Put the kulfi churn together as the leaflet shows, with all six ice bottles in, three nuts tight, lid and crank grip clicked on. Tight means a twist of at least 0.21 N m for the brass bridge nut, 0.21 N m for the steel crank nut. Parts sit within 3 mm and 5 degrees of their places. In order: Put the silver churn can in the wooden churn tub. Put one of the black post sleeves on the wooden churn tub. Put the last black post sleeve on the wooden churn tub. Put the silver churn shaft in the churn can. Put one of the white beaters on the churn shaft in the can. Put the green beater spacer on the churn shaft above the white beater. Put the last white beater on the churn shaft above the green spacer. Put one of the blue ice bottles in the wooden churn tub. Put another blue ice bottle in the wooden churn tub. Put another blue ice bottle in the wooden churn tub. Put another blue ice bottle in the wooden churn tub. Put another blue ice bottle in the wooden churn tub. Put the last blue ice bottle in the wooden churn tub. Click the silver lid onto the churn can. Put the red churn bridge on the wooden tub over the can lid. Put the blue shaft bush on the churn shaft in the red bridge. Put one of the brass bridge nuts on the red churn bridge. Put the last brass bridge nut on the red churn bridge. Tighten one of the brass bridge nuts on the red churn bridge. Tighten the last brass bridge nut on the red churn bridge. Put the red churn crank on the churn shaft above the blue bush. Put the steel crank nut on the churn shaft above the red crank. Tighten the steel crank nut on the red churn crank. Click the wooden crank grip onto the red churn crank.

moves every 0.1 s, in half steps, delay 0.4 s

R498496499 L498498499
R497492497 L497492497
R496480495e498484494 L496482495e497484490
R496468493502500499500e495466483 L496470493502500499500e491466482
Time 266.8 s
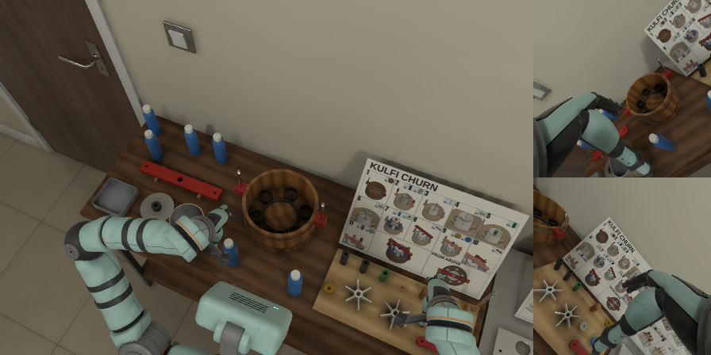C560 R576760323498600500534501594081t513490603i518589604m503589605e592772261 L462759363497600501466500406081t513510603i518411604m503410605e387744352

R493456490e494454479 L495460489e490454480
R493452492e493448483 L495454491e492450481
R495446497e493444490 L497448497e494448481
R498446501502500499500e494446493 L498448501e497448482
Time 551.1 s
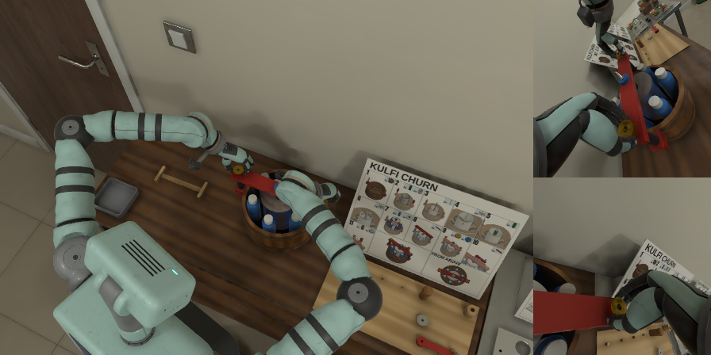C560 R526786396498600501592502539023t513521604i518557606m503557605e536737317 L468787424500600504401499510023t513478604i519443605m503443605e373729416

R497496497498538499500 L497498497498536501500t500485496
R498496499500552500500 L498498499500552500500
R497500497500572500500t501512497i499491498e427476549 L499496498500572500500t500486496i500512497e559544508
R497498497500570500500e412466549 L499496498500568500500e564550506
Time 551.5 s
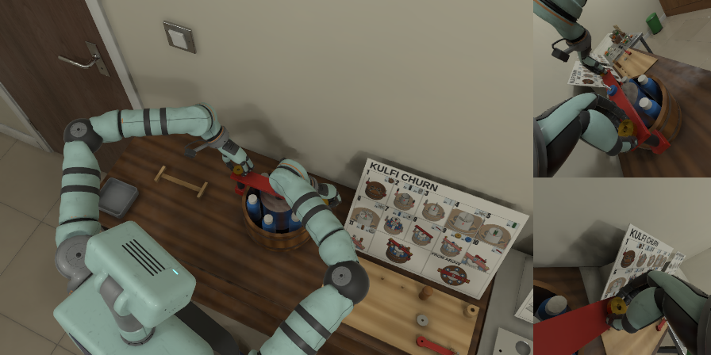C560 R526786396499600502600501508023t513521605i518557605m503557605e529733324 L468787424502600503409500540023t513478604i518443605m503443605e375735417

R498496499499538498500 L499498498500538500500
Lt500487496m501505498
R499496496500500500500t502511497 Lt500488497i499512497
Li499511497
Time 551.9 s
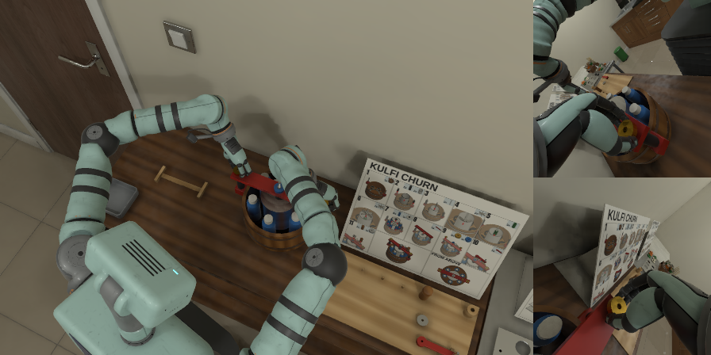C560 R526787396499600501593501464023t514521605i518558605m503556605e518728331 L468787423503600501435501576023t512478604i518443605m503443605e383741419

Lt501486497
hold
R499496496
hold
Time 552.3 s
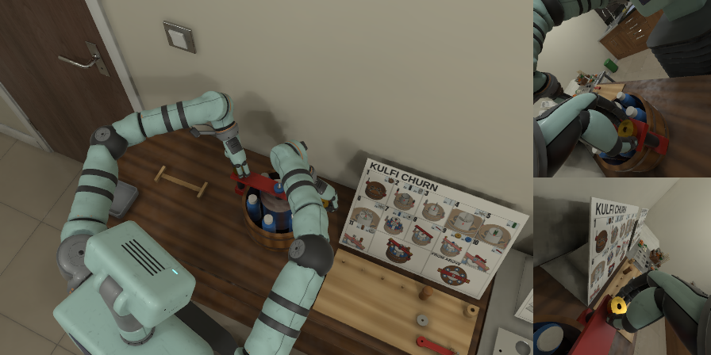C560 R525786396500600501589501455023t513522604i518558606m503557606e511725335 L468787423503600501443501582023t512479604i518443606m504443605e388745419

hold
R498496494500488500500t501507499i500494499m500497499 L499496498501486502500t500492498i499506498m500503499
R498494494500468500500t500501500i500499500m500499500 L499496498501468502500t500499500i500501500m500501500
R498496494501436502500t499499500i500501500m500501500 L498496499502438499500t500501500i500499500m500499500
R498498494501408502500t499499500i500501500m500502500 L498498499502408499500t500502500i500499500m500499500
R499496496500396500500t499498500i500502500m500503500 L499498498500396500500t500502500i500499500m500498500
R499496498502392501500t500497500i500502500m500503500e580528431 L499496498500394500500t500503500i500498500m500498500
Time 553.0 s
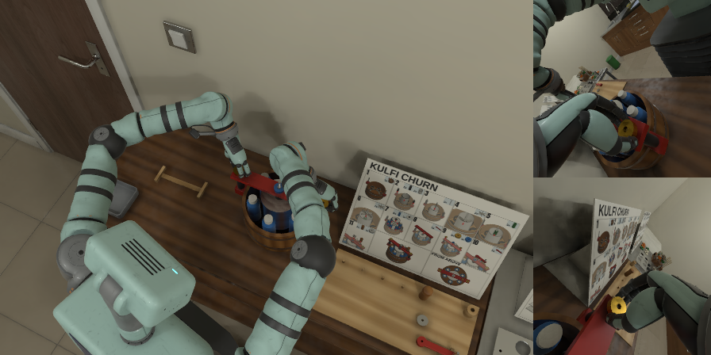C560 R525786396500600501592500462024t514521605i518558606m503557606e512724334 L468787423502600502436500577024t512479604i518442605m504443605e387744419

R499498498502392501500t500495500i500504500m500505500 L499496498501394498500t500505500i500495500m500495500
R501498496501394502500t499496500i500503499 L501496496501394498500i499495500
R503498497501394502500i500501500 L500496494499396498500t501502500i499498500
R503498497501392502500 L503494495502394499500m500499500e548454492
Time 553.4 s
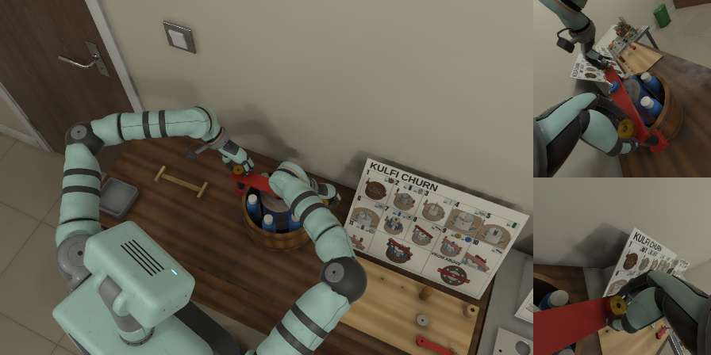C560 R525786396499600500595501530029t514519605i518562606m503560606e527725322 L467788424499600503402498520028t512481605i519440606m504440606e375740418

R503498497501392502500i500499500 L503494497502394499500
R503498497501392502500 L502496499502394499500
R502498499501394504500 L502496499502394501500
R500498500501394504500 L500496500502392501500
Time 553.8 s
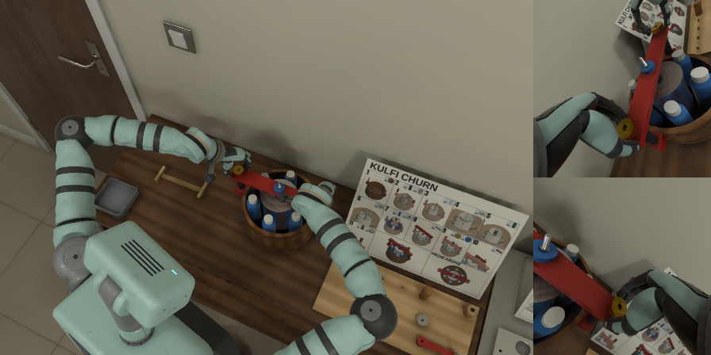C560 R525786396499600499542502591036t513515605i518564606m503564606e541733307 L467788424497600501418498443037t512485605i518435606m504436606e373729416

R499500498501392502500 L500496500502392501500
R498500499499392502500 L498496499502394501500
R496498499499392502500 L497496497501394504500e603466440
R494494500500398500500e420508605 L497496497501402504500e609456416
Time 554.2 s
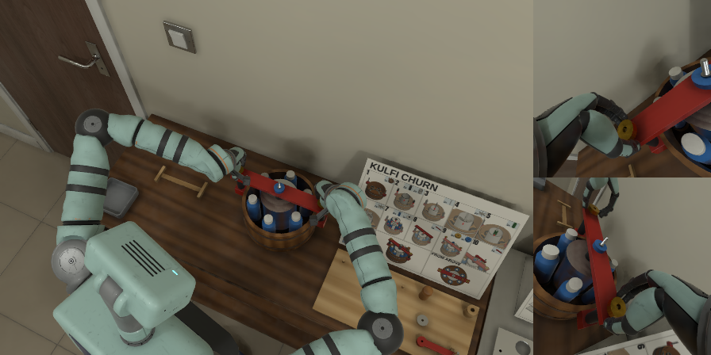C560 R526786397500600498463502593036t513515605i518563606m503564606e545744302 L467788424497600499484498401036t513485605i518436606m504436606e390720413

R493496498500438500500 L499492498502438501500e573468435
R493500496498478501500 Le529490473
hold
hold
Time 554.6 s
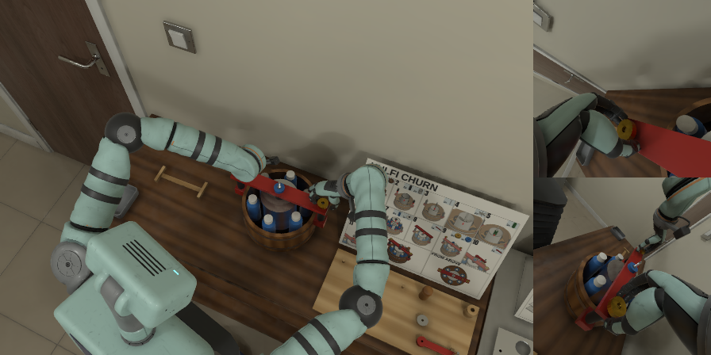C560 R526786397500600499407501536036t513515605i518563606m503564606e538751317 L467788423497600496560499420036t513485605i518436606m504436606e411711403

hold
hold
hold
hold
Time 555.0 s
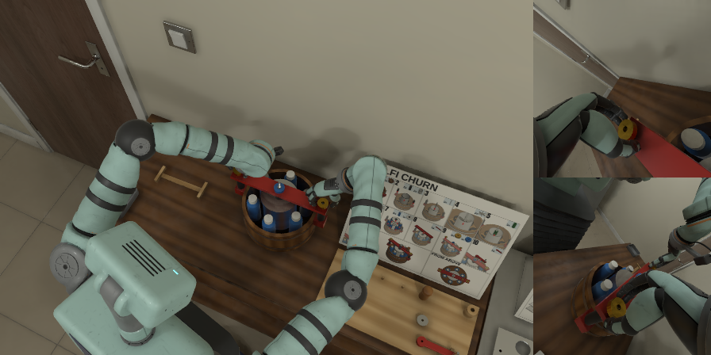C560 R525786397500600499402500518036t513515605i518563606m503564606e531752325 L467787423498600497573500432036t513485605i518436606m504436606e420706394

hold
R497498497499502498500t500506500i500494500m500494500 Lt500495500i500507500m500506500
Re493508506 L495496497502502499500
R497496497500504500500i500494500m500494500 L497498497502504499500t500495500i500507500m500506500
R495496497500506500500t500501500i500498500m500499500 L498498499499506498500t500496500m500504500
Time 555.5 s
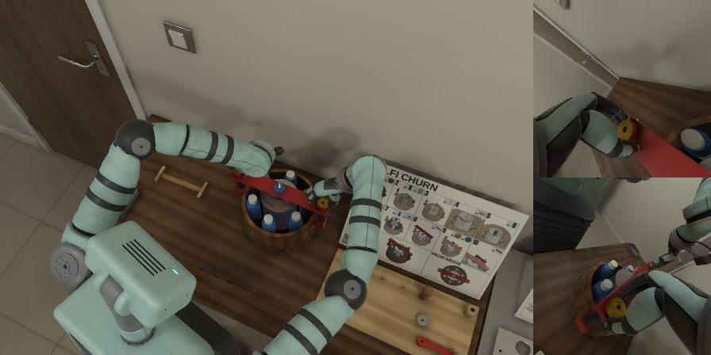C560 R525786397500600499402500518036t513515605i518563606m503564606e530752325 L467787423498600497573500432036t513485605i518436606m504436606e420706394

R497498497500512500500t501512497i500492498m501496498 L498498499500512500500t500495499i500506498m500502499
R497498497500524500500t502523493i499486496m501493497 L497498497500524500500t501485496i499513496m500505498
R499498496500558500500t503526491i499484495m500492497 L497498497500556500500t502477492i499517494m500506497
R497498497500592500500t503523492i499486495m500494498e553526426 L498496499500588500500t501480494i499515495
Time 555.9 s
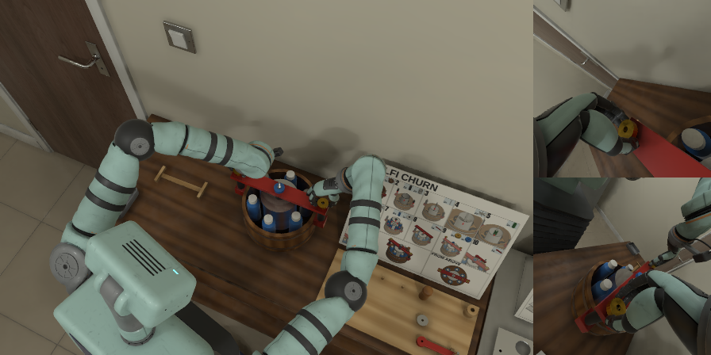C560 R525786397501600498402501521027t513519605i518558606m503558606e531753325 L467787423498600498572500430026t513481605i518441606m504442606e420706394

R498498499502606499500i499485495m500493498 L498496499500602500500t501479493i500517495m500507498
R498498499502610499500t503521493 L498498499499606498500
R498498499502610501500t503519494i499487496 L498498499498606499500t500481494i499516495m500506498
R500498500502608501500t503517495i500488497m501494498 L498498499498606501500t500484495i499514496
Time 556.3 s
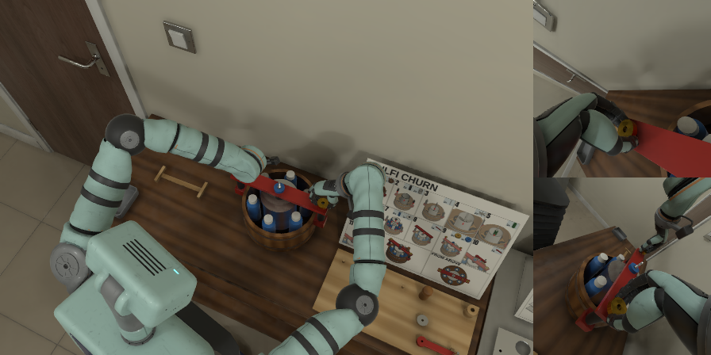C560 R525786397501600497414502551022t512522604i518557605m503557605e536755318 L467788423497600499546500411023t514478604i517443605m504444605e414705397

R500498500500608500500t503516496i500489497m501495499 L498498499499606498500t500486496i499513496m500505498
R499498498500610500500t502514496i500490497 L498498499499606498500t500488497i499511497m501504499
R499498498500608500500t502513497i499491498m500496499 L498498499499604498500t501489497i499510497
R499498498500606500500t503512497i499492498 L498498499499602498500t501490497m501503499
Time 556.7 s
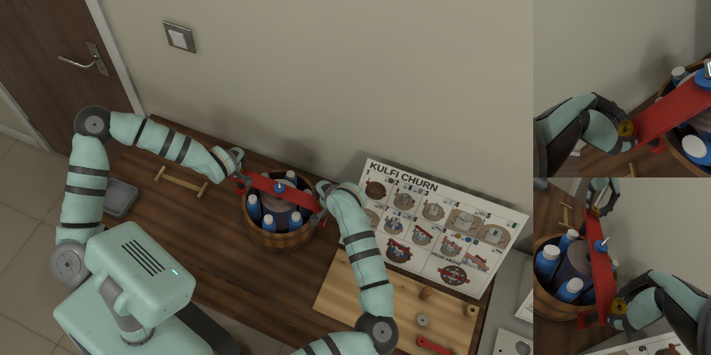C560 R525786397499600498480502598023t512522604i517557605m503557605e545754304 L467788424497600500468499405022t513478604i518443606m503444605e393711408

R499498498499606498500i499491498 L498498499499604498500t501490498m500503499e472562519
R499498498499608496500 L498498499498606499500t501488497i499511497m500504499
R497496497498610499500t502513497e423448579 L498498499498606499500t501484496i499513497m500505499
R499496496498610499500t502514496i499489497m500495498 L498498499498606499500t501483495i499514496m500505498
